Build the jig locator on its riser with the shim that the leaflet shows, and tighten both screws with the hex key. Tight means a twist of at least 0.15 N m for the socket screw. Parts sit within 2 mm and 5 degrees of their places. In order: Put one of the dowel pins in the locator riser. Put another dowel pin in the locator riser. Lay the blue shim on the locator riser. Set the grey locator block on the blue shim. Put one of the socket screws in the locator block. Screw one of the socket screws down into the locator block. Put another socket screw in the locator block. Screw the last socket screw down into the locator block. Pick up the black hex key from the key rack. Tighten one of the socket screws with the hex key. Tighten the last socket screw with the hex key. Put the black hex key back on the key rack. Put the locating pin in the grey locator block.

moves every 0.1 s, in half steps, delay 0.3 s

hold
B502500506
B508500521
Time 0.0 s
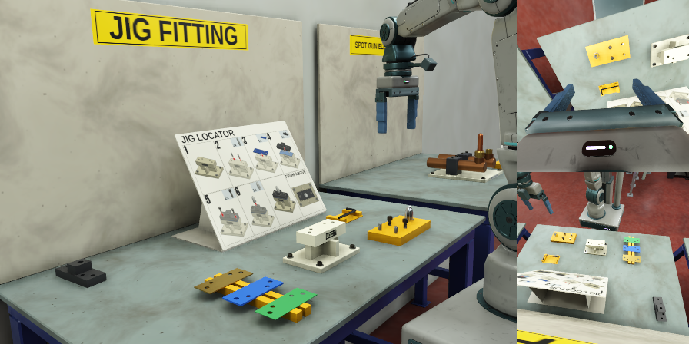C510 R581528541500600500423500436110e607461457

B514500538
B518501546
R497500500 B516501541
B509500524
hold
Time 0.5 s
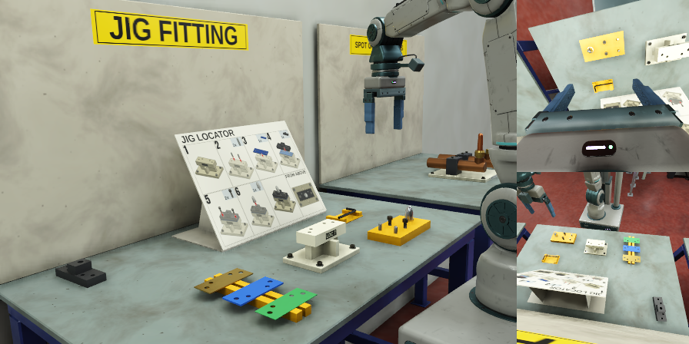C510 R568528541500600500429500430110e601461459

R506498500
R503500500
hold
hold
hold
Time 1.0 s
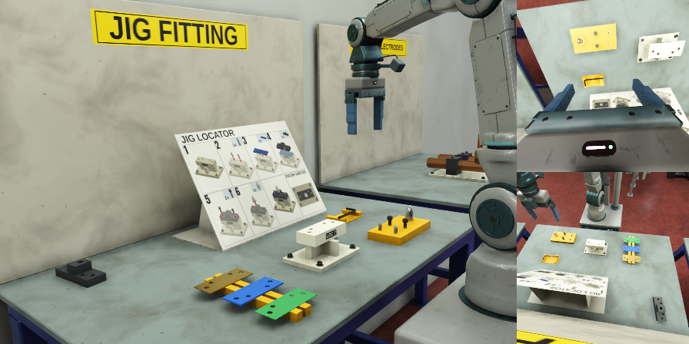C510 R562528540500600500432500427110e598461460

R500500500500500500460
R502498496500500500460
R505500490500500500460
R505520482500500500460
R507548475500500500460
R511574464500498500461
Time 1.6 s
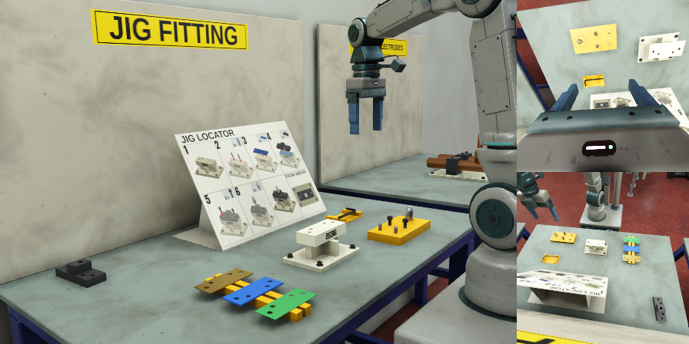C510 R563528539500600500432500427070e599461459

R515590457
R517598453
R515600454
R514590458
R510578467
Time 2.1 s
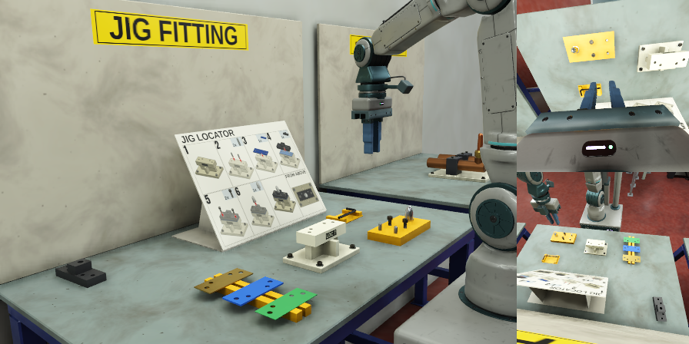C510 R565542532500600500433500426023e601460455

R505558479
R502538490
R502518496
R501506499
hold
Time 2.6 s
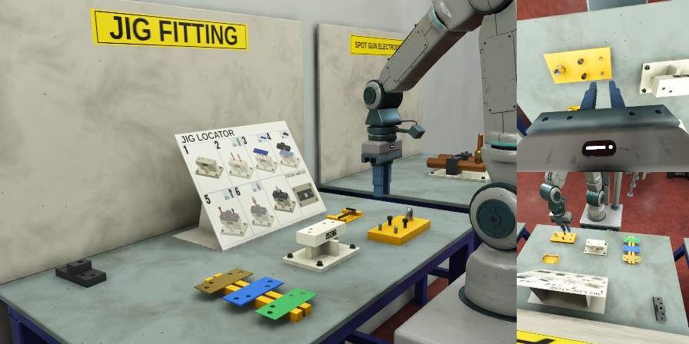C510 R568566522500600500433500426023e601460455

hold
R498514507
R497530511
R497542511
R498544504
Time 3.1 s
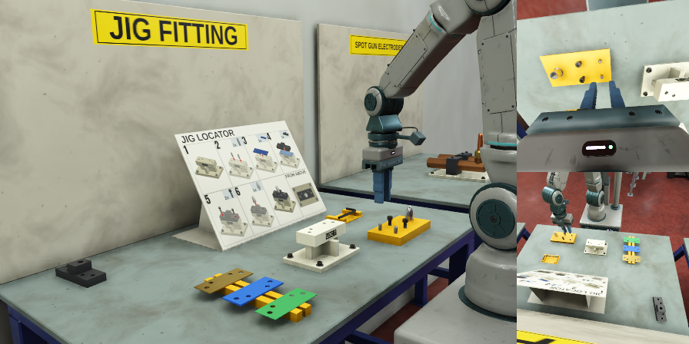C510 R568569522500600500433500426023e600460457

R500546500
R500544500
R500540500
R500532500
R500518500
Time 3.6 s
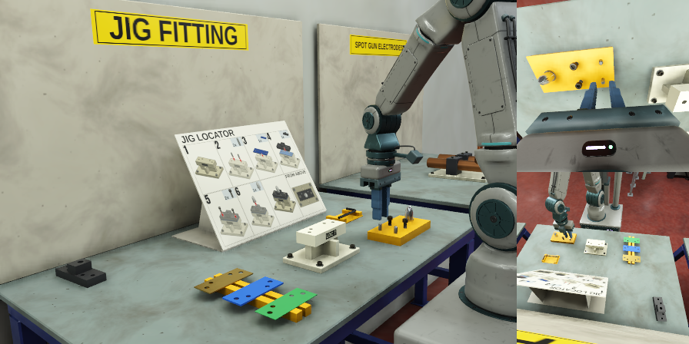C510 R567581524500600500433500426023e595462465

hold
hold
R500498500500500500478
hold
R500500500
hold
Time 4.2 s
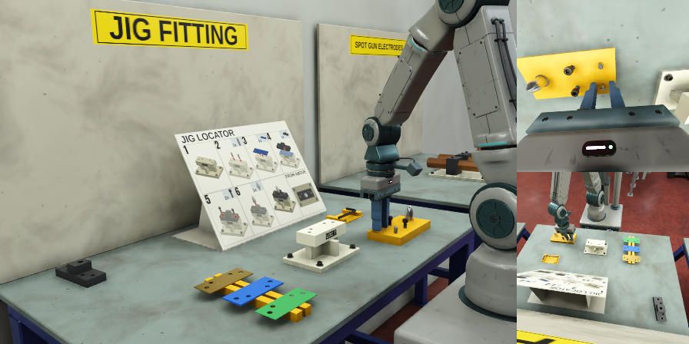C510 R567585524500600500433500426023e593463468

hold
hold
R500486500
R500468500
R500450500
R497442497
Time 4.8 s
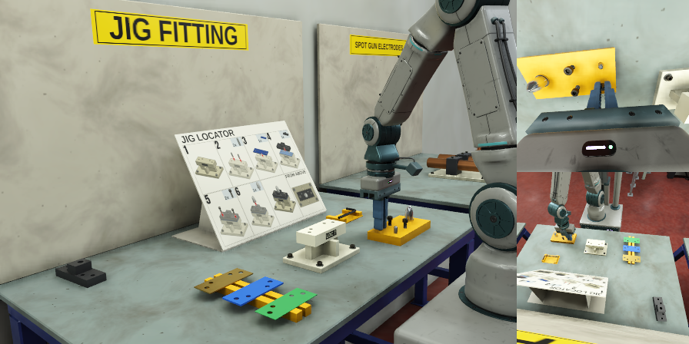C510 R567585524500600500433500426007e593463468

R481448485
R459458472
R433468452
R414472440
R406476431
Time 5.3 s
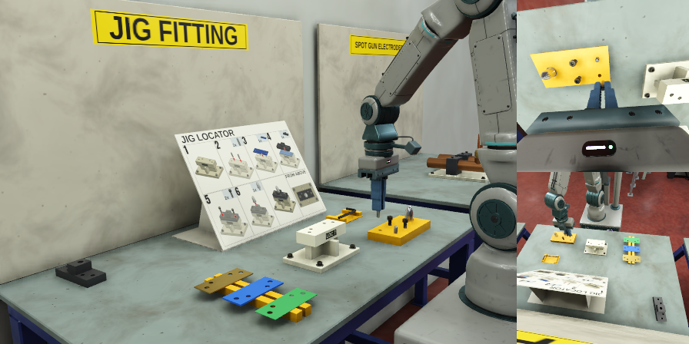C510 R563571521500600500433500426007e598460458

R403476431
R402476429
R403478431
R414490437
R429506448
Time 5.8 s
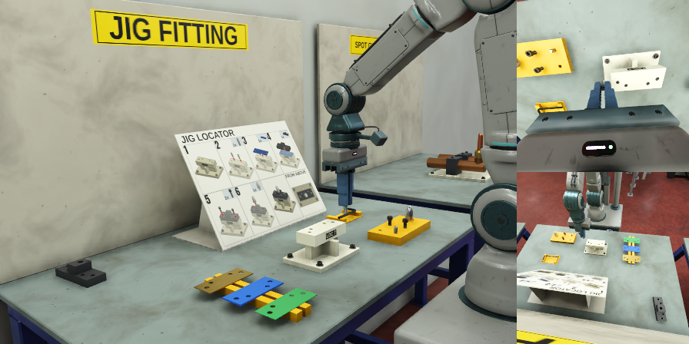C510 R538564503500600501433501426007e596460454

R456522469499498501500
R481528488
R497520497
hold
hold
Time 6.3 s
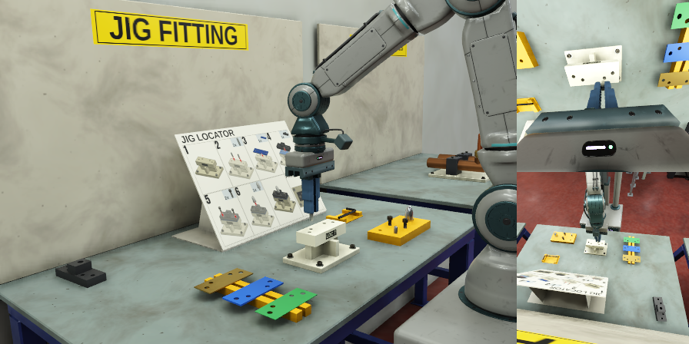C510 R523565492500600500433500426007e590461456

R500500500
R500502500
R500508500
R501514499
R500516500
R500516500
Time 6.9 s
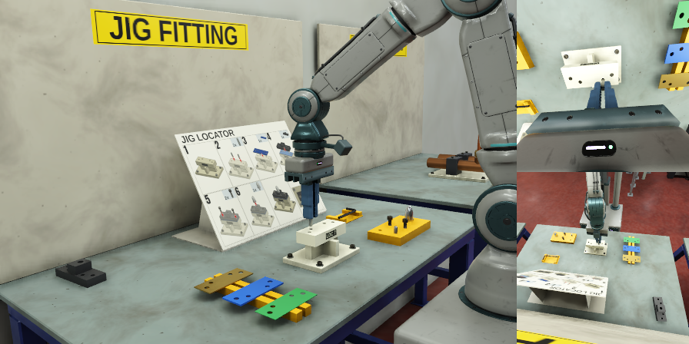C510 R523567491500600500433500426007e589461457

R500518500
R500518500
R500520500
R500524500
hold
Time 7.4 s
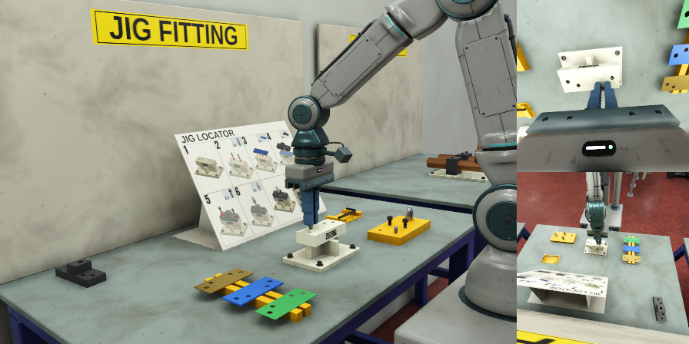C510 R523571491500600500433500426007e587462458

hold
R500506500
R500500500
R500498500
hold
hold
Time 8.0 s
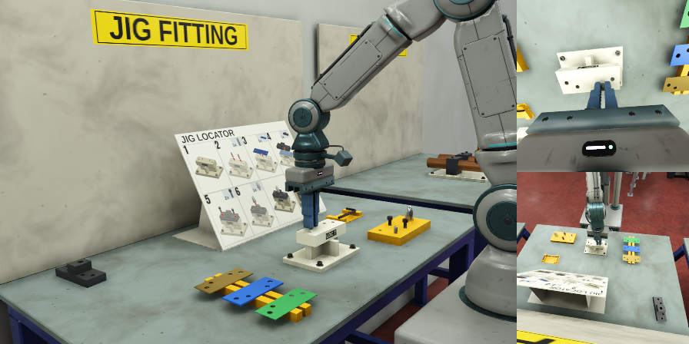C510 R523572491500600500433500426007e587462458

R500498500500500500516
hold
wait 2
R500490500
R500470500
R507456505
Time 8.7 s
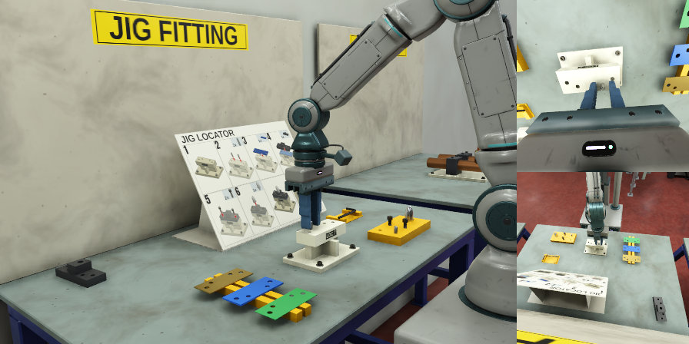C510 R523572491500600500433500426023e587462458

R518450508
R539464519
R561488532
R581510543
R595522546
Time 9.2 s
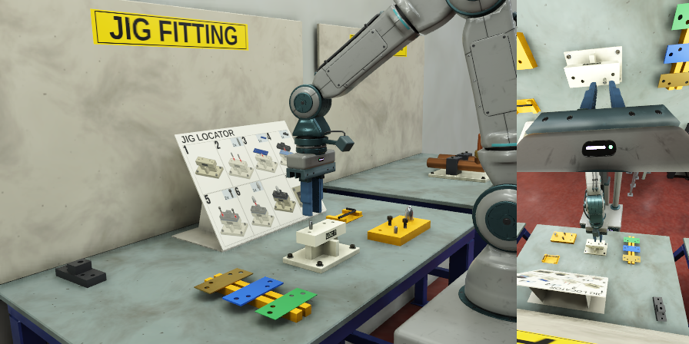C510 R525562492500600500433500425023e593460454

R599524548
R601524550
R601524550
R601526550
R591528548
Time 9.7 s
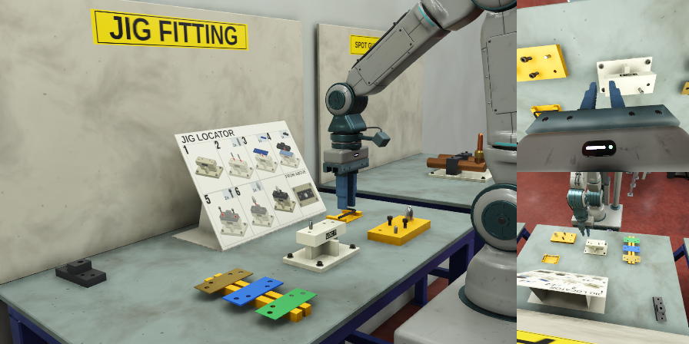C510 R549566504499600500433499426023e601460451

R577536538
R554538527
R529536514
R511524506
R501512501
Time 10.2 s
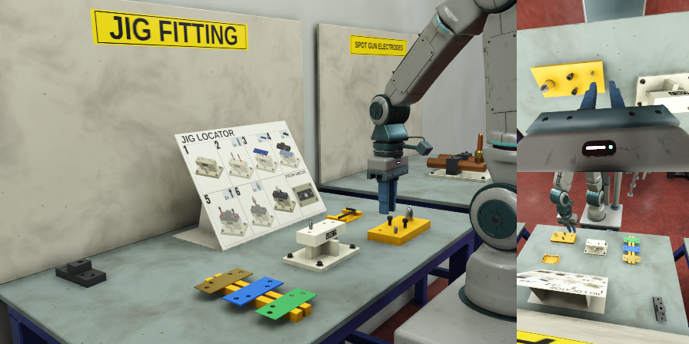C510 R573574516499600500433499426023e601460455

hold
hold
hold
R500514500
R500526500
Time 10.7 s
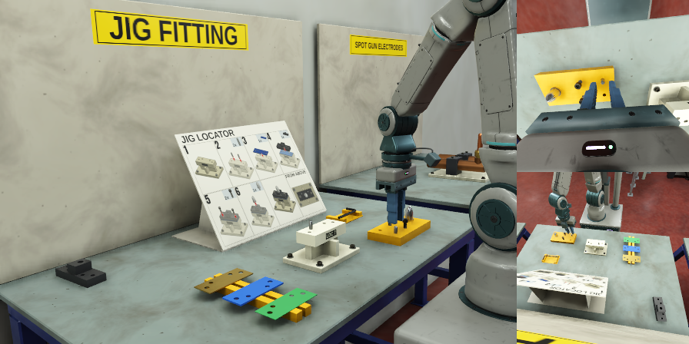C510 R575579517500600500433500426023e600460457

R500530500
R501524499
R501514499
hold
hold
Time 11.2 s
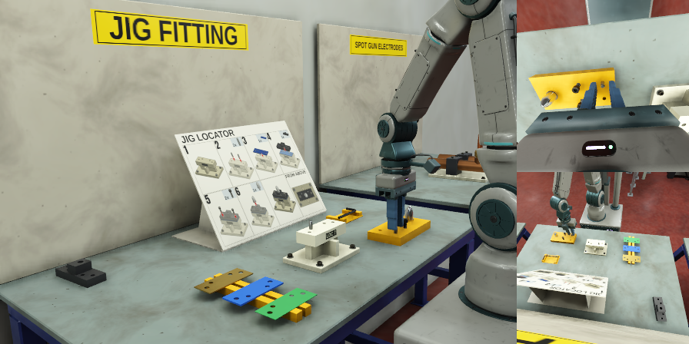C510 R575584517500600500433500426023e597461461

R500500500500498500478
hold
R500500500500500500500
hold
hold
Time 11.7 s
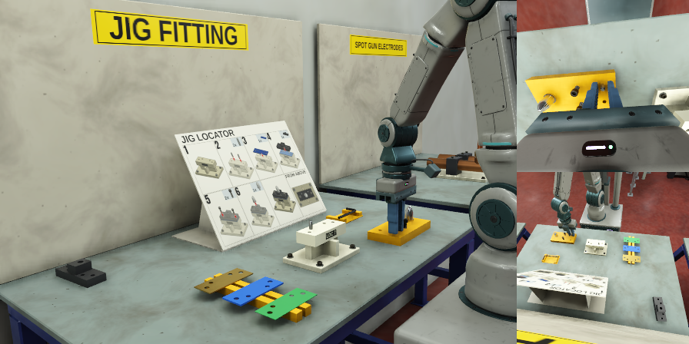C510 R575585517500600500434500425007e597461462

hold
R499486501
R499472501
R500456500
R497450500
R490448495
R475454490
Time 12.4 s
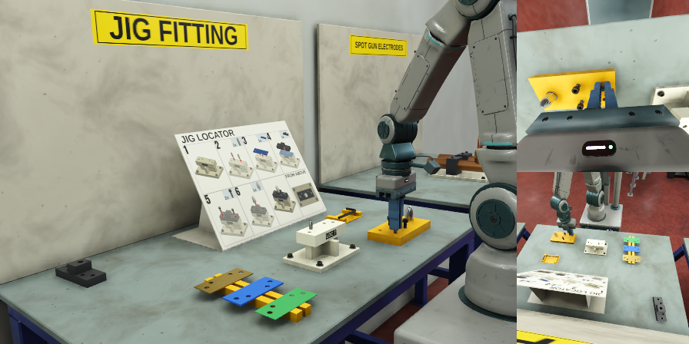C510 R575581517500600500434500425007e600460458

R449464482
R424476472
R407480465
R400480460
R397478460
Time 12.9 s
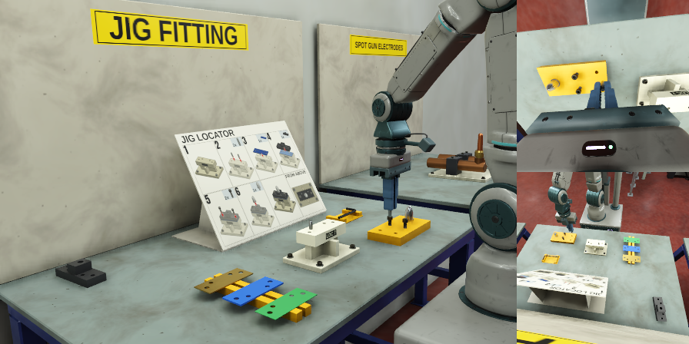C510 R567569514500600500434500425007e602460451

R399480462
R408488467
R424500472
R451514482
R478524490
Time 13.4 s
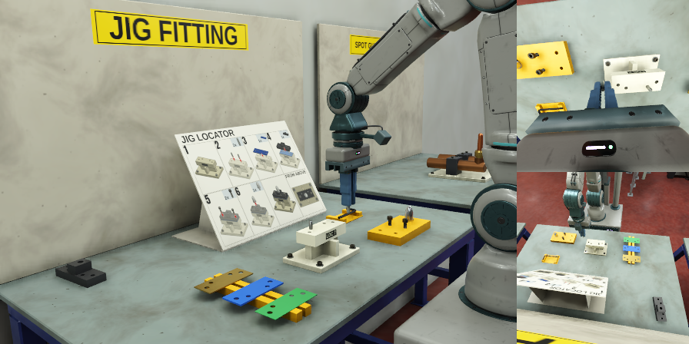C510 R540564504500600500434500425007e596460454

hold
R500506500
hold
hold
R500506503
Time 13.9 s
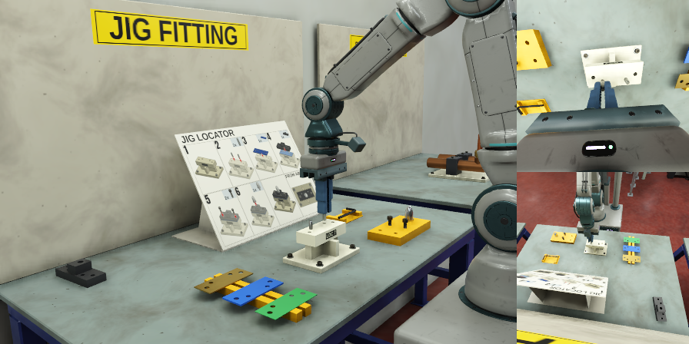C510 R531567500500600500434500425007e592461457

R500514503
R500518500
R500516500
R500518500
R500520500
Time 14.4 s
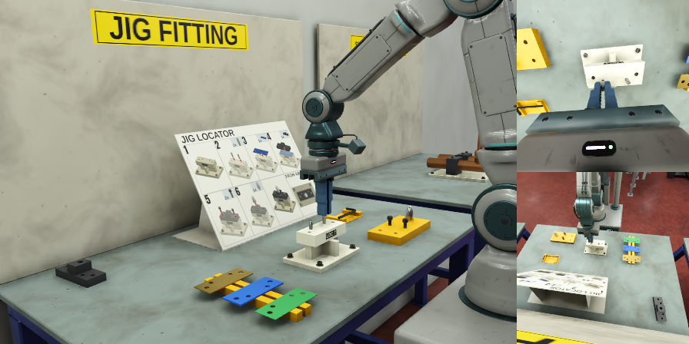C510 R531569501500600500434500425007e591461458

R500520500
R500522500
R500520500
R500514500
R500506500
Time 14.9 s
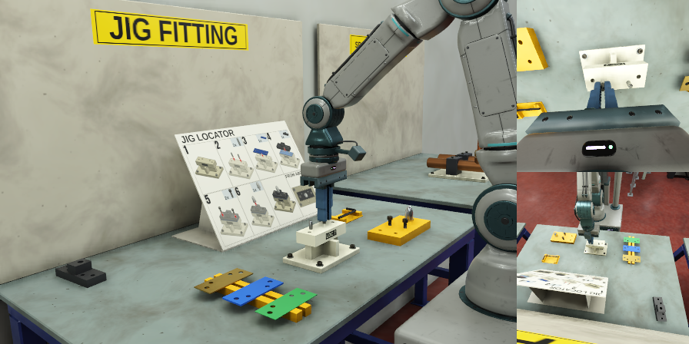C510 R531572500500600500434500425007e589462459

R500500500
R500498500
hold
hold
R500498500500500500540
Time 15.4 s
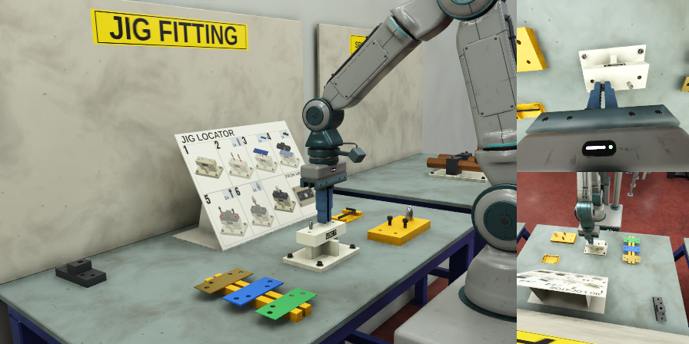C510 R531572500500600500434500425007e589462459

R500498500500500500540
R500498500500500500533
hold
hold
hold
R501490501
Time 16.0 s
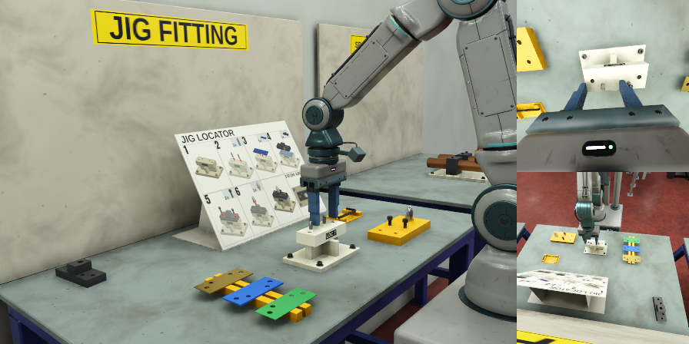C510 R531572500500600500434500425060e589462459

R500470500
R497454494500504500500
R491450487500512500500
R478464469500530500500
R463494447499550499500
R449516428500568500500
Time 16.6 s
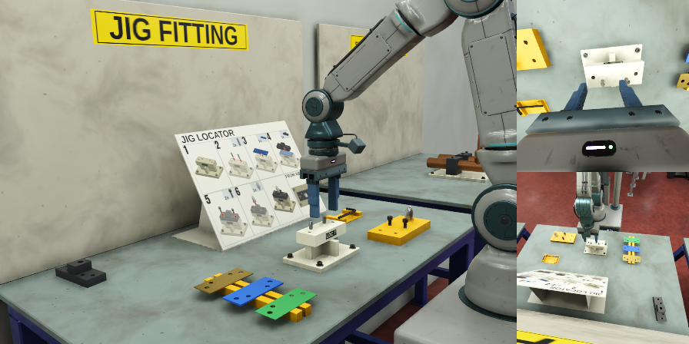C510 R531565500500600500432500427060e593461455

R441526416500580500500
R437528409500586500500
R434528409499590501500
R436528407499590501500
R437528406500590500500
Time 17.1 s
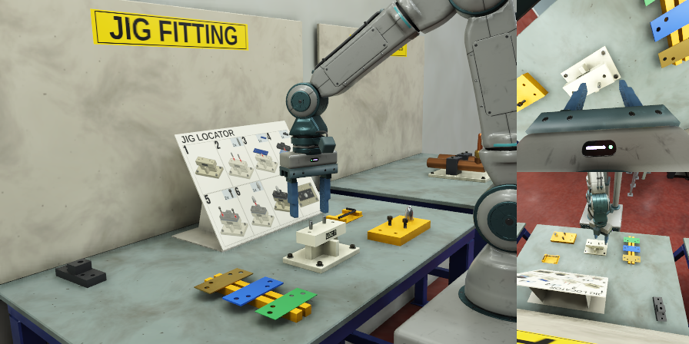C510 R518566482500600500403500475060e587462455

R441532413500582500500
R449538425500572503500
R465540448500552503500
R482538473499528501500
R492526491500512500500
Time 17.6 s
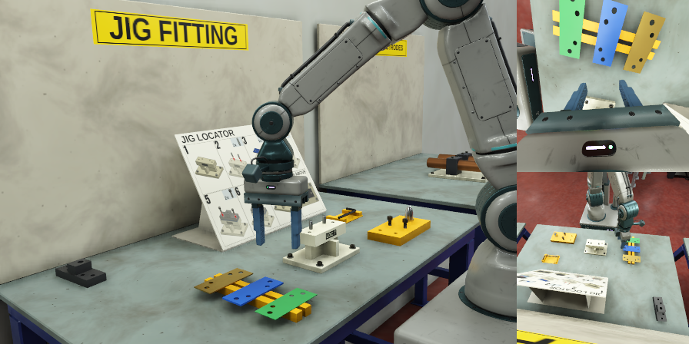C510 R502574458501600500414500551060e572466453

R499512499
hold
hold
hold
hold
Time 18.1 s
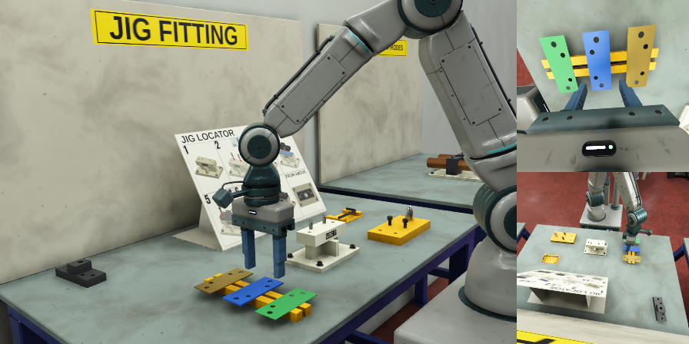C510 R498581453500600500426500567060e567468452

R502512496499498501500
R502526493
R502530493
R500526497
hold
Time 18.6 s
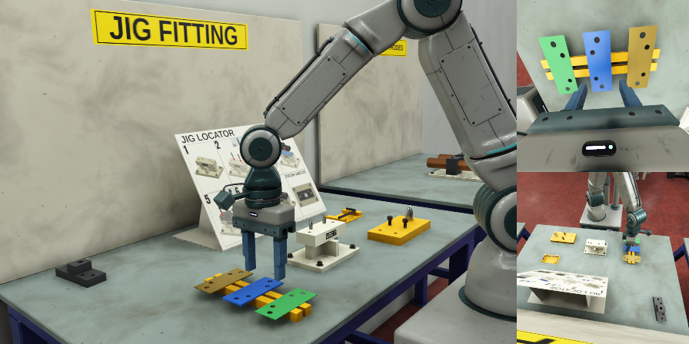C510 R498584452499600500425500566060e566468452

R500504500
hold
hold
R501500501500500500460
R501500501500500500460
R500500500500500500460
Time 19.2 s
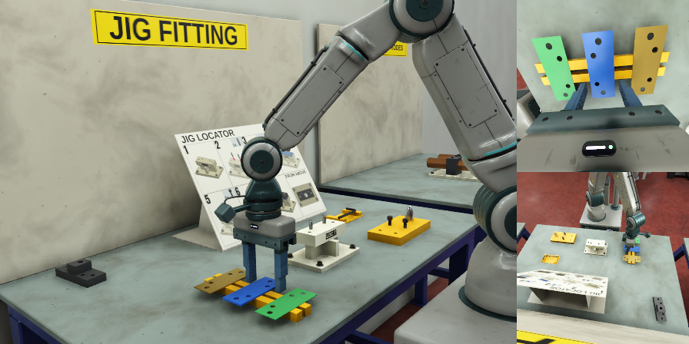C510 R498587451499600500425500566060e564469452

R500500500500500500490
R500500500500500500490
R500500500500500500490
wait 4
R500480500500498500500
R503458503500492500500
R509440513500468500500
R516438524500444500500
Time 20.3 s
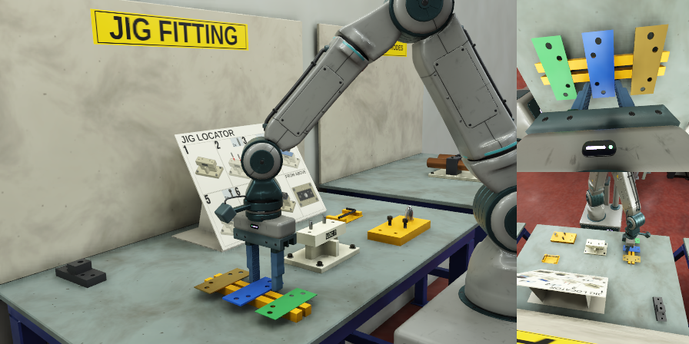C510 R498587452500600500425500566044e565469452

R520454531500428500500
R524474532500420500500
R525486534499416499500
R525488534500414500500
R522490534500414500500
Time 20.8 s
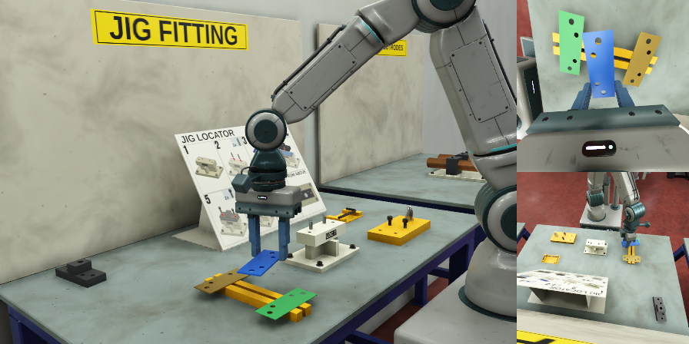C510 R501574456499600500406499535044e574465453

R522488534500416500500
R524488535500416500500
R525488534500416500500
R524488532500414500500
R522490534500414497500
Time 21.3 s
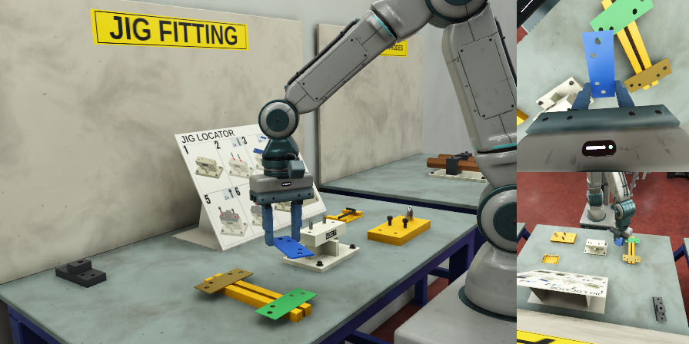C510 R508570466500600499413499451044e582463456

R524488535501416499500
R524488535500416500500
R525488534500414500500
R524488535500414500500
R524488532500416500500
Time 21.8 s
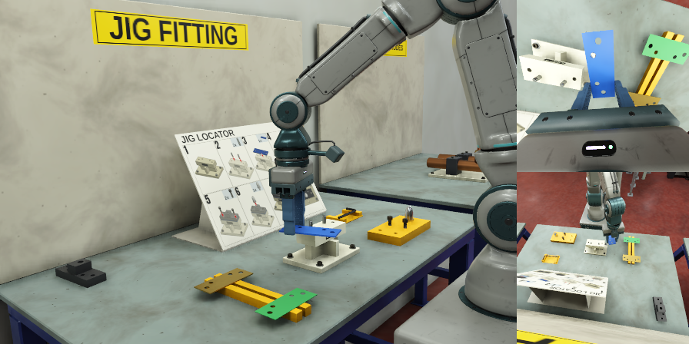C510 R514568475500600500466500406044e586462456

R524490532501416499500
R521496532501420499500
R518502529500430500500
R513512521500452500500
R509518510501472499500
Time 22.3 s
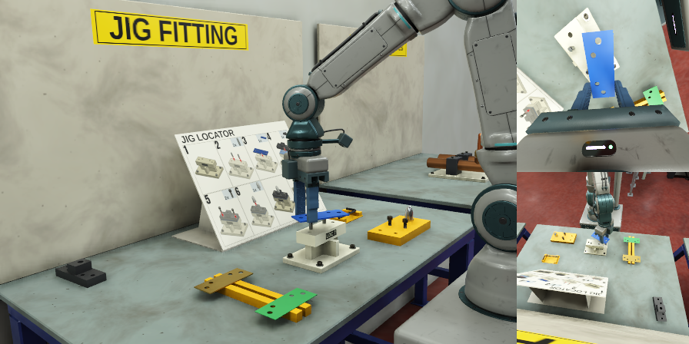C510 R520565483500600500543500410044e591461456

R504514504501488499500
R501504501500496500500
hold
hold
R500500500
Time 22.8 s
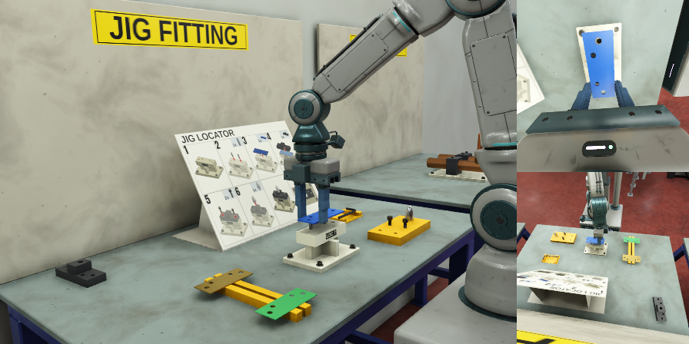C510 R523568488501600501575500434044e590461457

R500504500
R500508500
R500510500
R500510500
R500508500
R500508500
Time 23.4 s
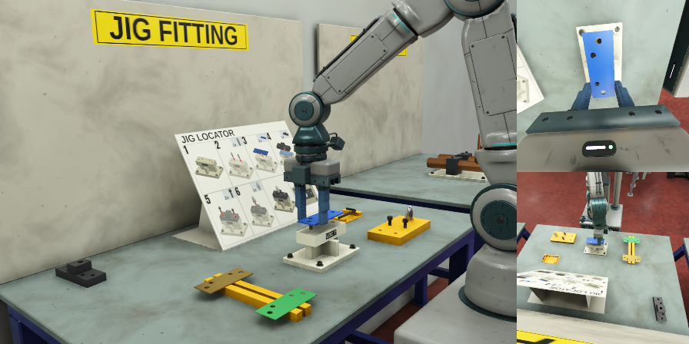C510 R523569488500600500575500434044e590461458

R500510500
R501510501
R501510501
R500510500
R500510500
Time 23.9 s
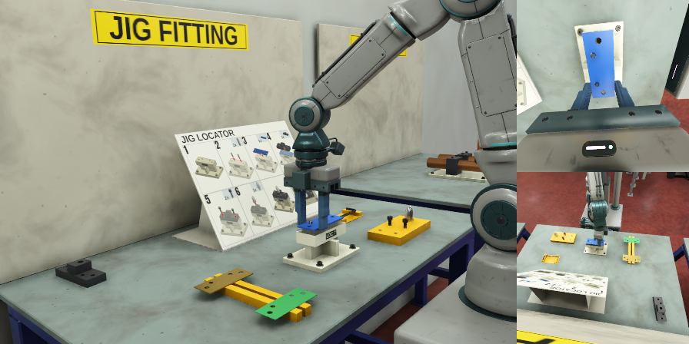C510 R523572488500600500575500434044e589462459

R500508500
R500510500
R500500500
hold
hold
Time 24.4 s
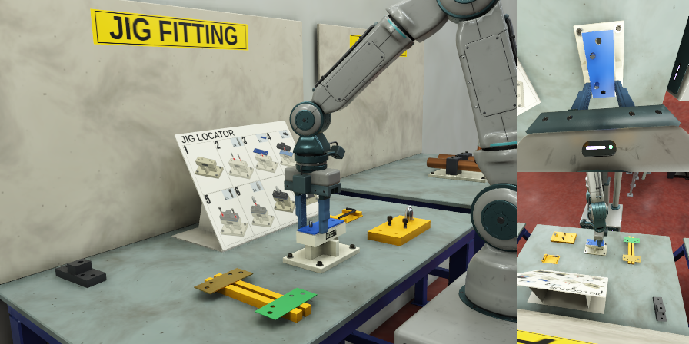C510 R523573488500600500575500434044e588462460

hold
hold
hold
R500500500500500500522
hold
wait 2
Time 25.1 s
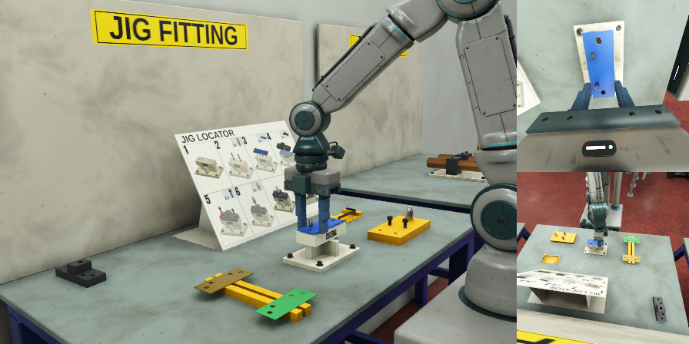C510 R523573488500600500575500434045e588462460

R500490500
R497470500500498500500
R480458499503492497500
R451464496507480493500
R418482493513466491500
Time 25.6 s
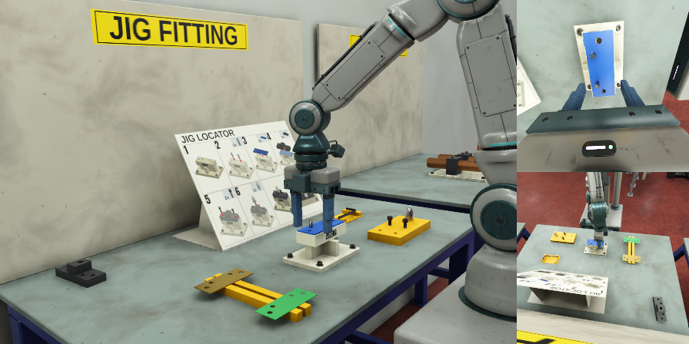C510 R523572488500600500575500434066e588462459

R394498490518454490500
R382508491519450491500
R376512490520448493500
R375512489522448494500
R373510487524448497500
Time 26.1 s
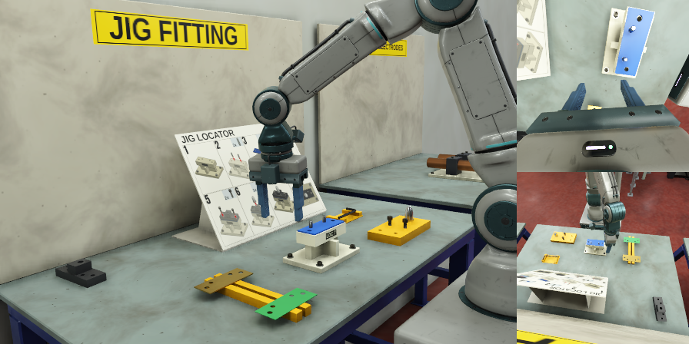C510 R501566486506599514592500462066e574467465

R372510489524448500500
R370508490523448501500
R369510488522446504500
R368510487522446507500
R368508487522446510500
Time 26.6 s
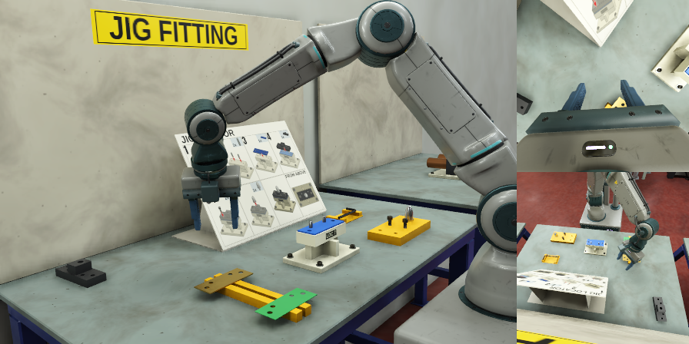C510 R467569484498594535600499509066e550481467

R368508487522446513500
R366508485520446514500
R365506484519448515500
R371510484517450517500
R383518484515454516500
